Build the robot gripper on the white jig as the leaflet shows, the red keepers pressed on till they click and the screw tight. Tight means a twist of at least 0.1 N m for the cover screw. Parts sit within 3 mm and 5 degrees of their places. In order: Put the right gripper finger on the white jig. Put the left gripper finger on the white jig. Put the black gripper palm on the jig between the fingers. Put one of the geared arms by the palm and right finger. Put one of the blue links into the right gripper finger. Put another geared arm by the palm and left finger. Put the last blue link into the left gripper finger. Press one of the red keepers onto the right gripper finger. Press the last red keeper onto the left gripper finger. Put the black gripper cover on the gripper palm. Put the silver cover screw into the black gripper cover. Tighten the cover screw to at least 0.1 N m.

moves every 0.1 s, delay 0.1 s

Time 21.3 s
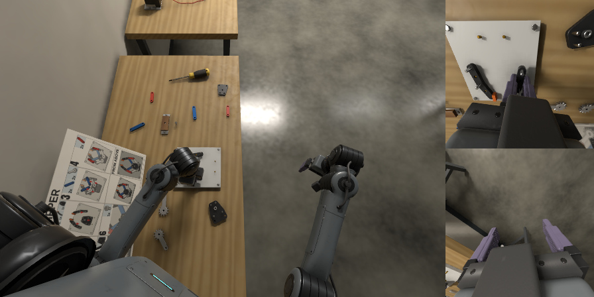C570 R587695294500600501585500447094e550644211 L471702294501600500481500402015e422647220

hold
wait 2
L499500501
L498500501500500501500
L498500501
hold
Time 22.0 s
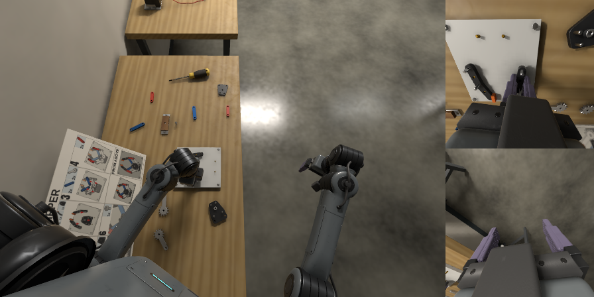C570 R587695294500600501585500447094e550644211 L471703294500600500481500402015e421647220

hold
hold
L501501500
L501502500500501500500
L500503500
L500503500
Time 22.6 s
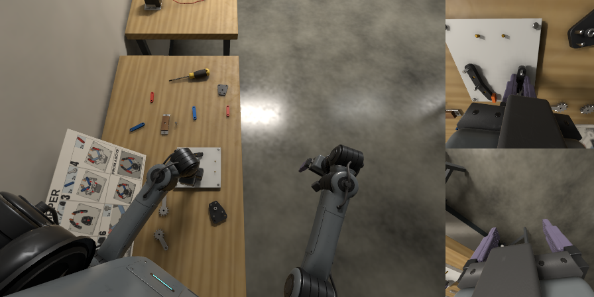C570 R587695294500600501585500447094e550644211 L471703294500600500480500402015e421647221

L500505500
L500506500
L499505500
hold
hold
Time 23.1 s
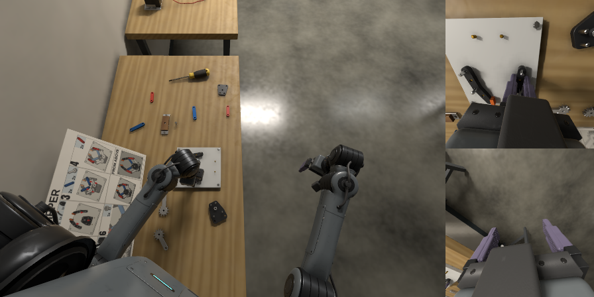C570 R587695294500600501585500447094e550644211 L471706294500600500480500402015e420647221

L500500500500500501514
L500500500500500501507
hold
hold
hold
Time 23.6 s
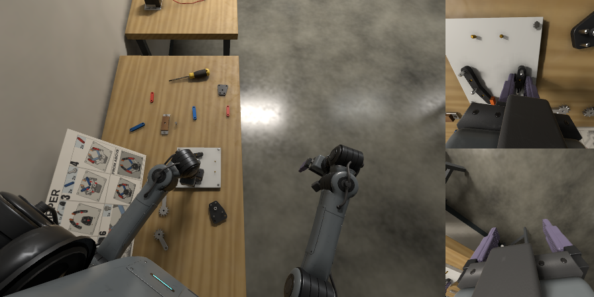C570 R587695294500600501585500447094e550644211 L471706294499600500480500402029e419647222

hold
hold
hold
hold
hold
L500491500
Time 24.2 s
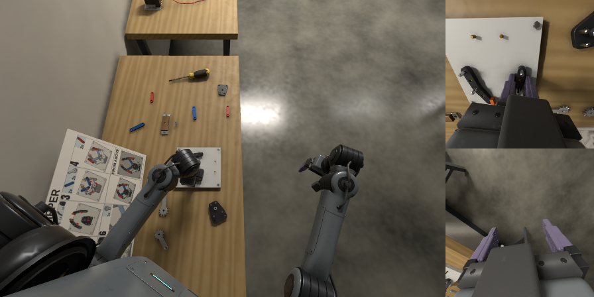C570 R587695294500600501585500447094e550644211 L471706294499600500480500402022e419647222

L501481498500503500500
L509478487500510500500
L518480475500517500540
L525487464500527500540
L531495456499534499540
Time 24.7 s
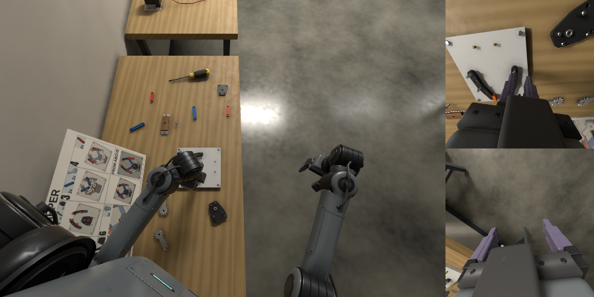C570 R587695294500600501585500447094e550644211 L475697288500600500466500406022e420646219

L534499453499537499540
L534501454499536500540
L530502460499530500529
L525505467499522499500
L515511479499513499500
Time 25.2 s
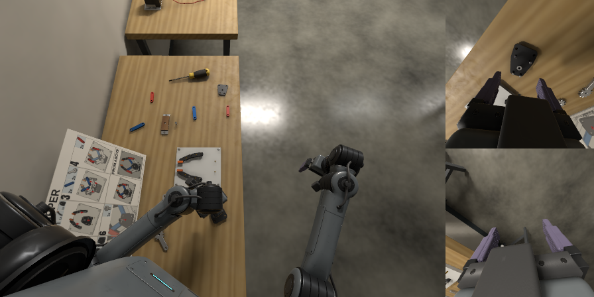C570 R587695294500600501585500447094e550644211 L492696265500600500417499444084e416647222

L506515491499506500500
L502510498
hold
hold
hold
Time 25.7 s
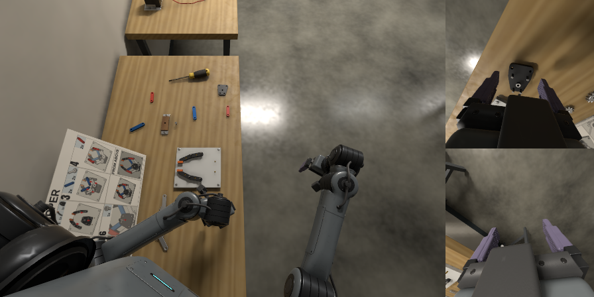C570 R587695294500600501585500447094e550644211 L496701259500600499410499456084e416648227

hold
L499504499500500500486
L499509498
L499513499
L501516500
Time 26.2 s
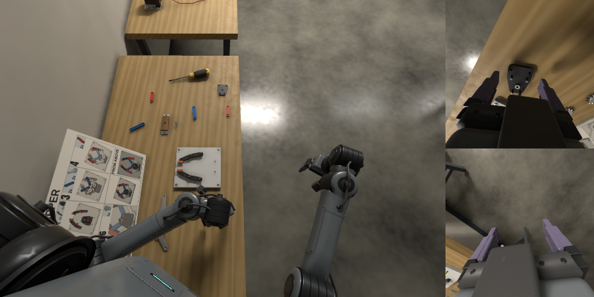C570 R587695294500600501585500447094e550644211 L496702258500600499411499455084e415648228

L501514500
L500510500
L499505500
hold
L500500500
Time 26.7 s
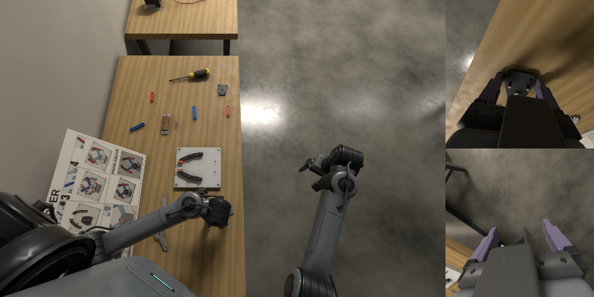C570 R587695294500600501585500447094e550644211 L496709258500600499410499455070e413648233

L501500500500501500477
hold
L500500500
hold
hold
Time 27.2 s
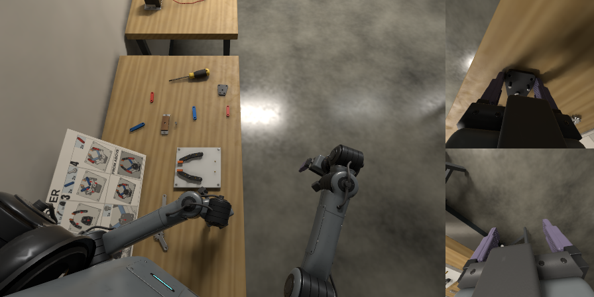C570 R587695294500600501585500447094e550644211 L496709258500600499410499456058e413648233

hold
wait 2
L500491500500498500500
L500482502500496499500
L499476511501491499500
L497475522501484500500
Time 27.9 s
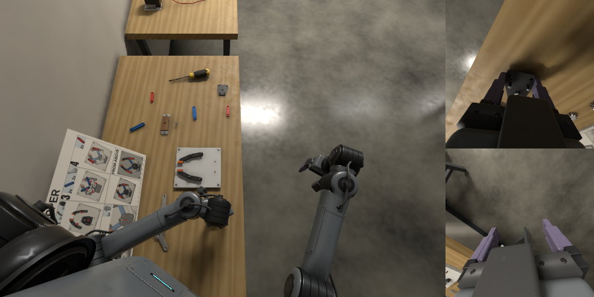C570 R587695294500600501585500447094e550644211 L496705259501600499411500454058e414648230

L495479536500476501500
L493486547500469501500
L493493553500465500500
L492498554501463500500
L492500553501464500500
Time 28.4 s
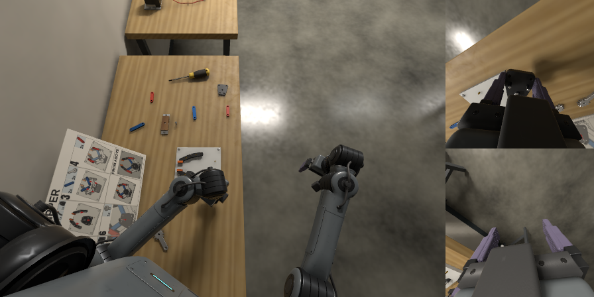C570 R587695294500600501585500447094e550644211 L493696279501600499443499418058e424649225

L493501551501467500500
L494505544500474500500
L495510534501481501500
L497514520501489501500
L498515508501495500500
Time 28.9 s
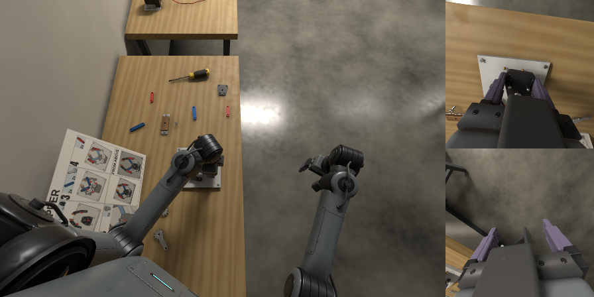C570 R587695294500600501585500447094e550644211 L489698304501600499495499400058e432651236

L500509501
hold
hold
hold
L500500500
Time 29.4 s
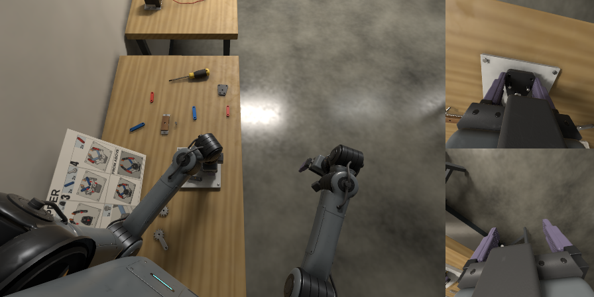C570 R587695294500600501585500447094e550644211 L489702306501600500499500400058e431651238

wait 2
L500501501499500500500
L500502501
L500503501
L499505501
L500506500
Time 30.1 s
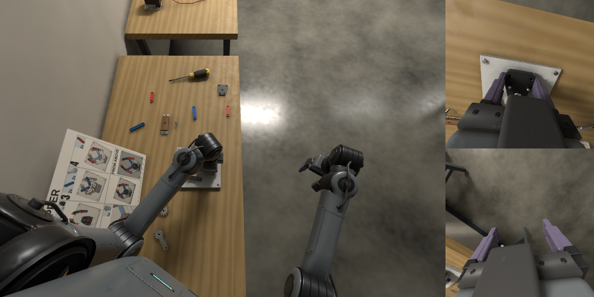C570 R587695294500600501585500447094e550644211 L489704306501600499499499400058e431651238

L500506500
L499505500
hold
hold
L500501500500500500514
L500501500500500500506
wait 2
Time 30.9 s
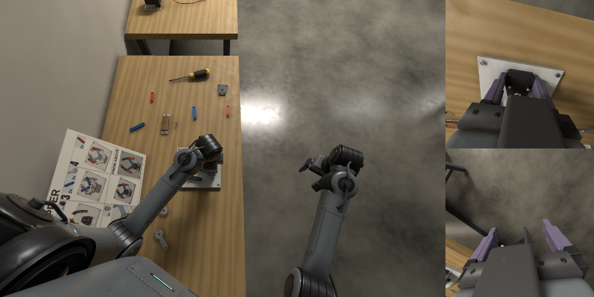C570 R587695294500600501585500447094e550644211 L489706306501600499499499400058e431651238

hold
hold
hold
hold
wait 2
L500490500500499500500
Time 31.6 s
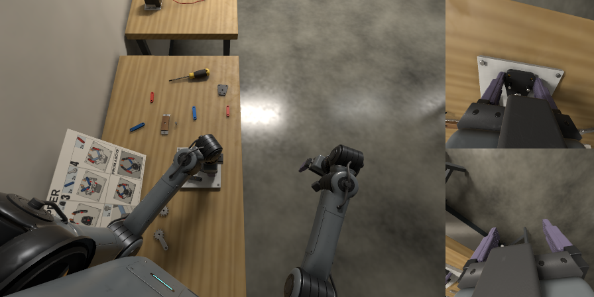C570 R587695294500600501585500447094e550644211 L489706306501600499499499400064e431651238

L498481499500497500500
L489478492500489500500
L478480483500480500500
L467487476500470500500
L462494473500463500477
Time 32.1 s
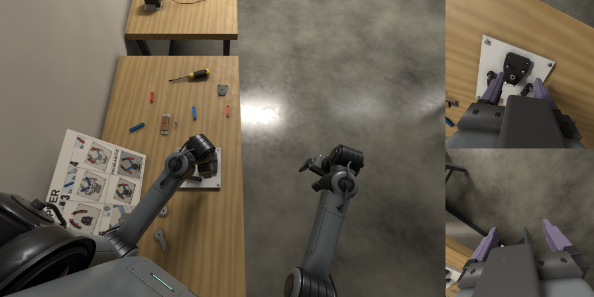C570 R587695294500600501585501447094e550644211 L482696301501600500522500402064e429650232

L462498472500461500500
L464500473500461501500
L465500474500460501500
L465500474500460500500
L464500472499461500500
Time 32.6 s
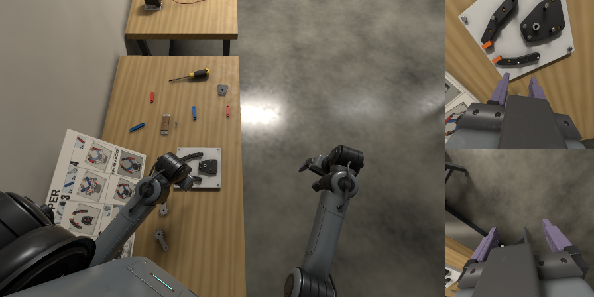C570 R587695294500600501585501447094e550644211 L462695287501600501583500444041e410643215

L463501471499462500500
L464503473500468500500
L469506477500476501500
L481511486500486501500
L491514495500494500500
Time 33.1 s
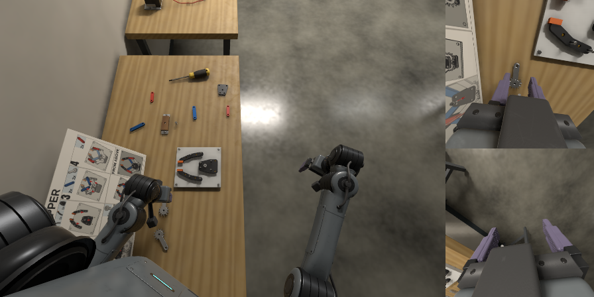C570 R587695294500600501585501447094e550644211 L444697273500600500600500500041e405629194

L498509498500498500500
hold
hold
L499500501
hold
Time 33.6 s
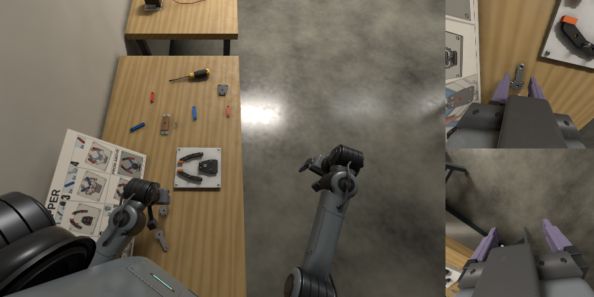C570 R587695294500600501585501447094e550644211 L443700272500600501600500503041e408627191

hold
L500508500500500500486
L500517500
L501519500
L500517500
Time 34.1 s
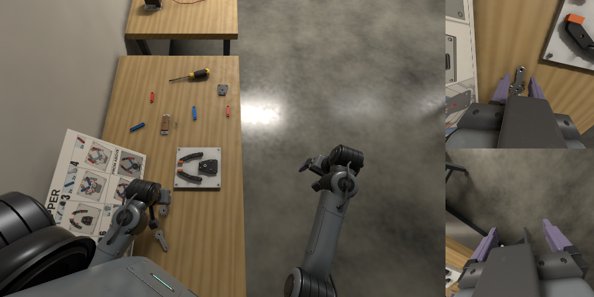C570 R587695294500600501585500447094e550644211 L443705272500600500600500503041e410628190

L499510500
hold
hold
L500500500500500500480
hold
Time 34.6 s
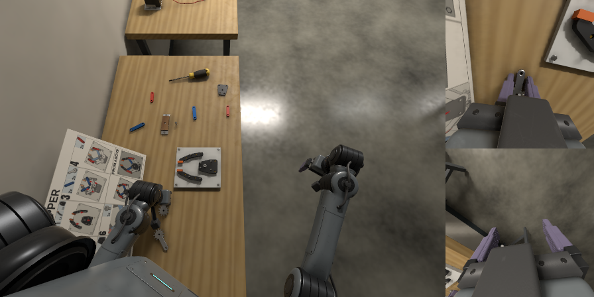C570 R587695294500600501585500447094e550644211 L443709272500600501600500503020e413629190

hold
hold
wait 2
L501490501500499500500
L503479503500497500500
L509474512500493500500
